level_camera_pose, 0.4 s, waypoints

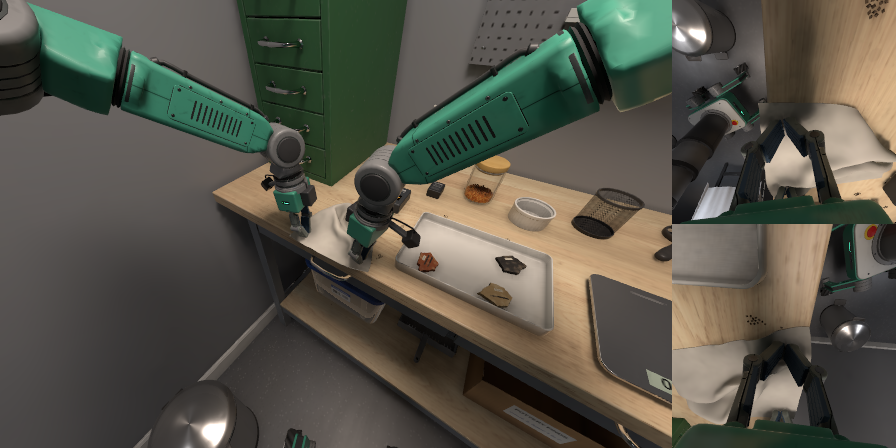R 53 407 349, -10 99 10, -67 1 -74, 4. L -77 407 430, 13 99 -4, 36 -1 93, 3. Base. Head 8 42. Camera 420, 0 67 75, 100 0 0
R513602337490599510433501426004 L481602358513599496536499593003 B500500500 E500500

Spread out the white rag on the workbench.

R513602337490599510433501426001 L481602358513599496536500593000 E499499
